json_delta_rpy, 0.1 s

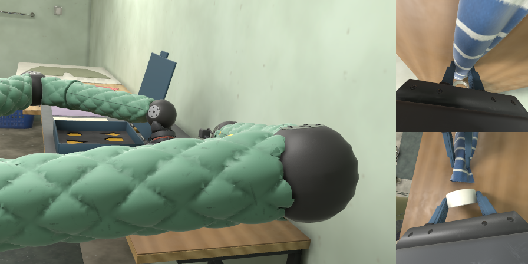R 690 131 46, -15 55 -82, 96 27 0, 63. L 673 237 19, 0 -50 -87, 100 0 0, 29. Camera 215 -846 476, 43 87 -24, 90 -41 11

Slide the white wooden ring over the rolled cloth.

{"right": {"grip": 0.53}, "left": {"position": {"x": -0.7, "y": 0.4, "z": -0.7}, "rotation": {"roll": -0.2, "pitch": 0.0, "yaw": 0.0}, "grip": 0.23}}
